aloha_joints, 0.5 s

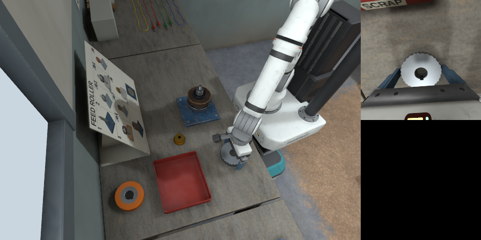R joints -33 13 135 0 32 41, 357 191 15, 0 0 -100, -16 -99 0, 108. Torso joints 430. Base. Camera 709 458 806, -24 -52 -82, -91 40 1
[-0.570, 0.220, 2.363, 0.008, 0.556, 0.720, 0.98, 0.430, 0.000, 0.000, 0.000]

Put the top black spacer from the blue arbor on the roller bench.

[-0.567, 0.166, 2.354, 0.006, 0.622, 0.720, 1.00, 0.430, 0.000, 0.000, 0.000]
